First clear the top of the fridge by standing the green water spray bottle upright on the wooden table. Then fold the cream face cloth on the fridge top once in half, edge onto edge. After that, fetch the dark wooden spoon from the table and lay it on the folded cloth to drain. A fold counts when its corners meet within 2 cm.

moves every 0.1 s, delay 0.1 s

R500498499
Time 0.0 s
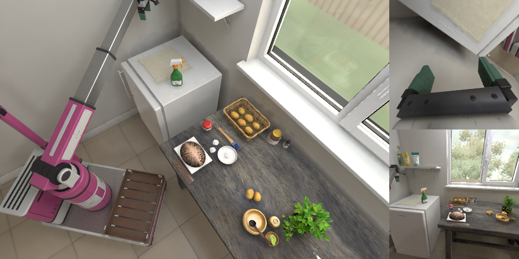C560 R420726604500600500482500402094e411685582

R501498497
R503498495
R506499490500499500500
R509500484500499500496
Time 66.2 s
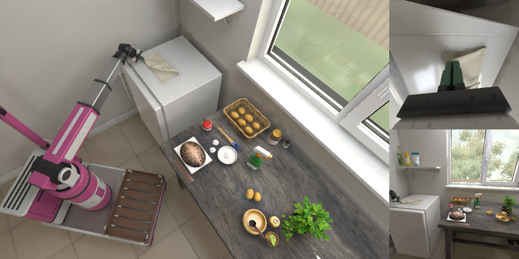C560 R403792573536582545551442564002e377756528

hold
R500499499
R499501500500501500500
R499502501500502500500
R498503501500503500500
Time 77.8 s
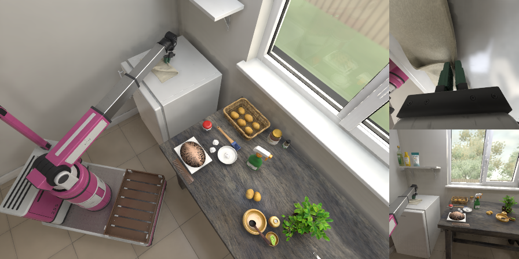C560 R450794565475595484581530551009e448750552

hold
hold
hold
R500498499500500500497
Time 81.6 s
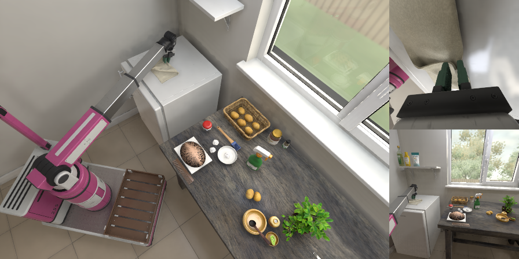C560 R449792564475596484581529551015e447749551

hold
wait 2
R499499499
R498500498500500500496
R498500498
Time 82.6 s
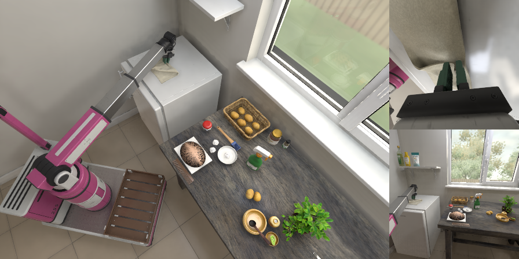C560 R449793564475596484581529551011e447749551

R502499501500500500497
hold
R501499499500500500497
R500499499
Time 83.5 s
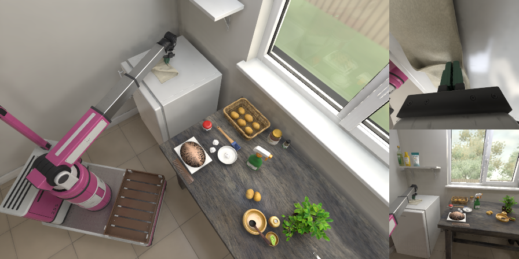C560 R449794564476596484581529551002e447750551

R501495497501499499500
R501494497501499498500
R502492496502498497500
R503490495502497496500
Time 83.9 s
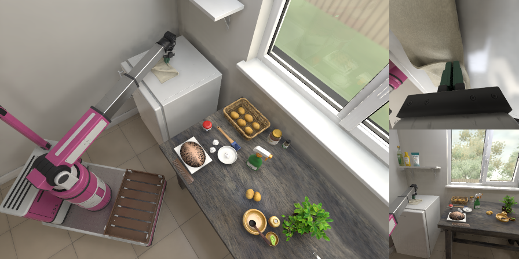C560 R450792563478597486580526553002e447748550

R503489493503496495500
R502488492504495495500
R503488490504494495500
R503488489505493494500
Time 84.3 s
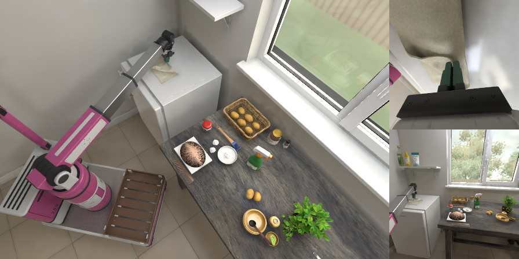C560 R451788561485598489579519559002e444744546

R502489488505492494500
R501490487505490495500
R500490488506489495500
R500491487506489495500
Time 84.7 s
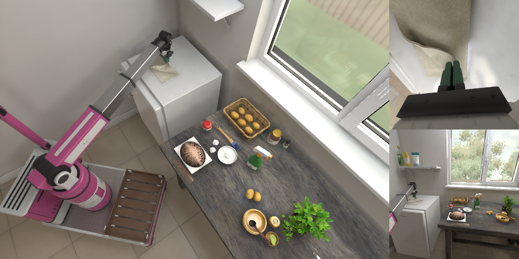C560 R452784556494600495571508570002e441740539

R501492487505488496500
R501492486505488496500
R500492486506488496500
R499493487506488496500
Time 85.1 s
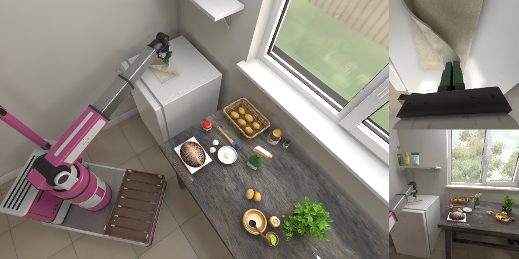C560 R452780550502600504555496583002e436736528

R499494488505488497500
R499495488505488497500
R499497487506487497500
R498498487506487497500
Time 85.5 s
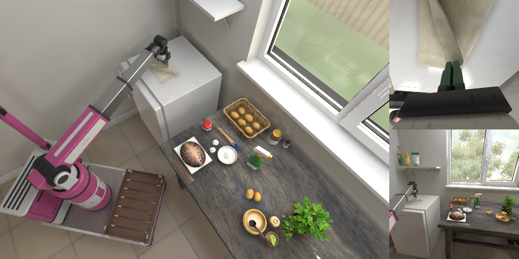C560 R451779545505599513538486591002e434736519

R499499487506488497500
R499500486507488497500
R498500486507488498500
R497501487507488499500
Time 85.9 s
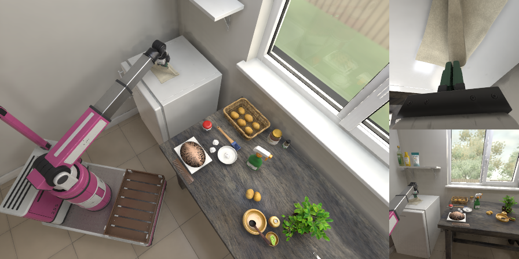C560 R450779540506597522523477595002e433737511

R497502488507488500500
R497503487507489500500
R498504487507489499500
R497505487507488500500
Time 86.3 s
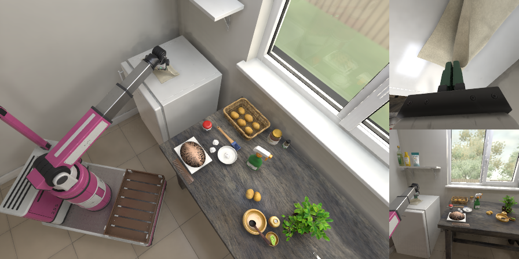C560 R449781534501594534504466594002e433740498

R497505487507487500500
R498504487507488500500
R498505488506488501500
R497506489506488501500
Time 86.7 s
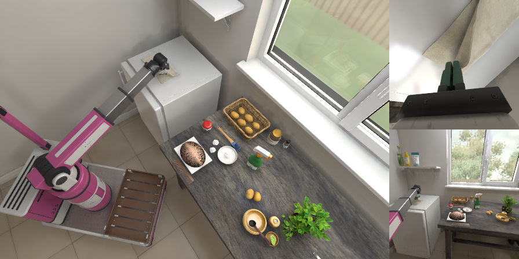C560 R448784529493590543487457589002e434745490

R497507490506488501500
R498508490506489501500
R499508492505490502500
R499507493504491502500
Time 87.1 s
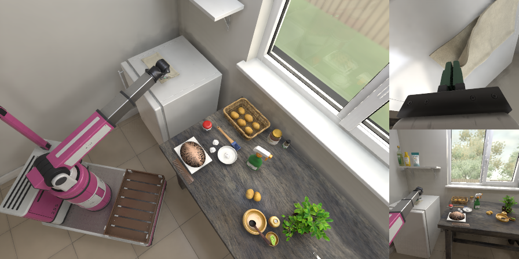C560 R447788526485587548474450583002e436749485

R499505494503493501500
R499503495502495501500
R499502497502497501500
R500501498501498500500
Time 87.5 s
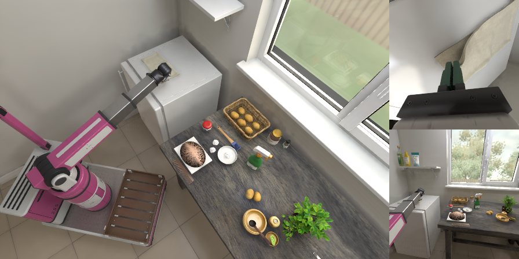C560 R446790524479584550467446577002e439753481

hold
hold
R500499498
R499499497501499501500
R499501496501498501500
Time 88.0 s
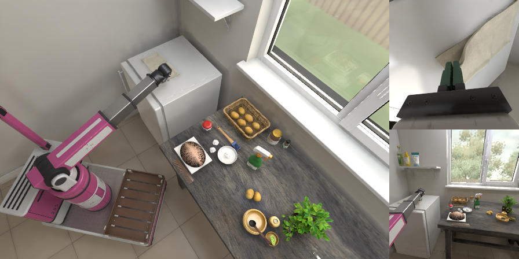C560 R446791523478584550467446577002e439754481

R499502496502497501500
R498503495502497500500
R498503494501497500500
R498504495501496501500
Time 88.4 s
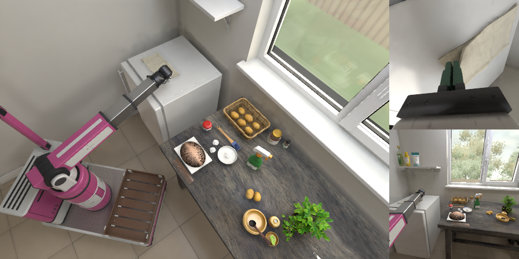C560 R445793522476583551464444574002e439756479

R499504495501496501500
R499504494501497500500
R499504494500497500500
R499504495500498500500
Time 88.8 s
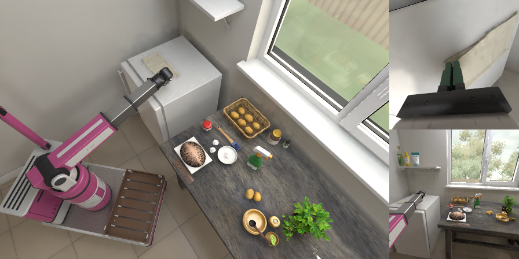C560 R445795520473582550461443572002e440758478

R500503497500498500500
R500502497
R500501498500499500500
R500500498
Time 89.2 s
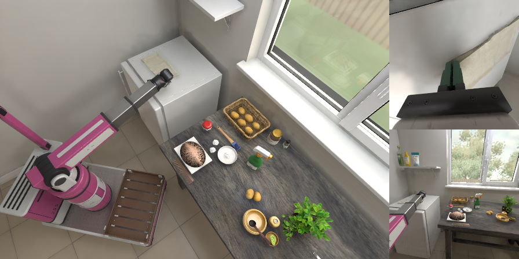C560 R444797519471582549459443571002e440760477

hold
hold
hold
R500498499500500500515
R500497499500500500513
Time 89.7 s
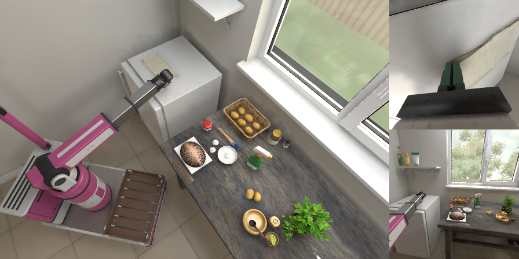C560 R444797518471582549459443571005e440760477

R501496499
R501496498
hold
hold
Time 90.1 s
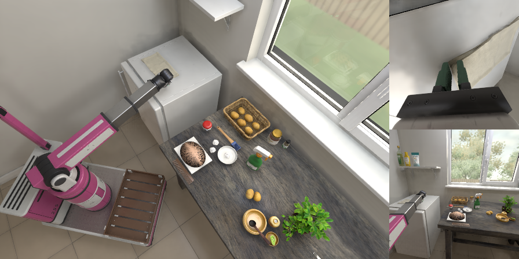C560 R444796518471582549459443571015e441759477

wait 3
R502498498
R503498496
R504497493
R506495490500501500505
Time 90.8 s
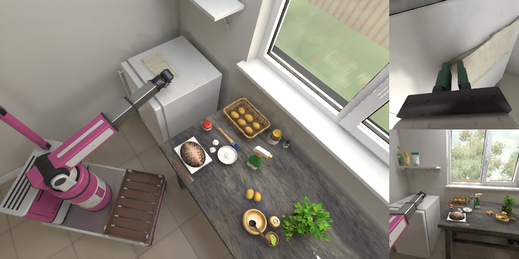C560 R445796517471582549459443571015e442759475

R509492488500502500500
R510489487499504499504
R512486488497506498500
R514482489495508498500
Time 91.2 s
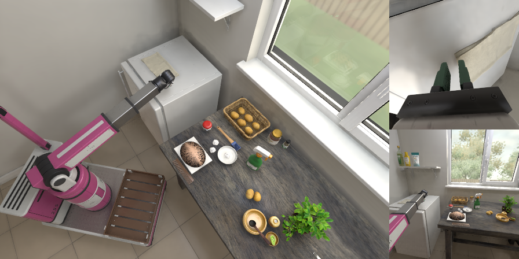C560 R450792512475584549462445574019e443755471

R514480490494510497500
R513480490493511497504
R513481489492511497500
R515482489492510497506
